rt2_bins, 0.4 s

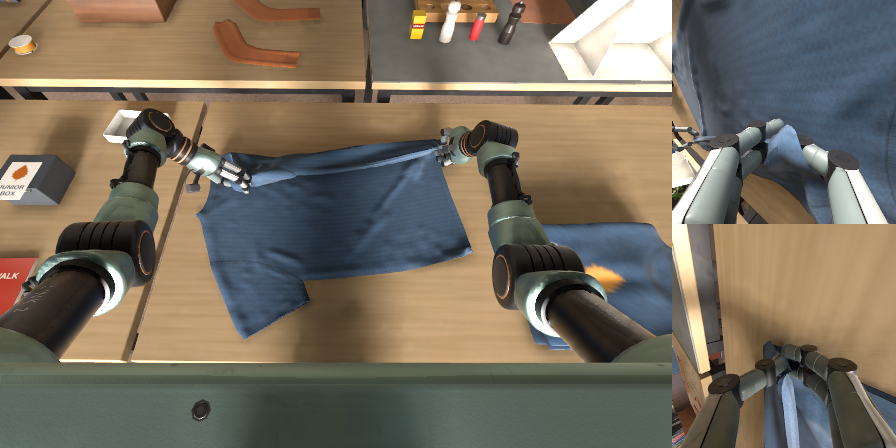R 740 -294 812, 63 13 -77, -74 -19 -64, 0, tips 0 -4 141, 12 6 144, -12 9 145. L 605 238 816, -1 -61 -79, 22 77 -60, 0, tips 0 4 142, 12 -8 145, -12 -8 145. Base. Head 0 60. Camera 121 0 1470, 49 0 -87, 0 -100 0

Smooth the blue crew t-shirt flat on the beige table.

0 124 128 128 128 128 128 255 128 128 128 128 128 128 128 128 128 127 128 128 128 128 128 255 128 128 128 128 128 128 128 128 128 128 128 128 128 128
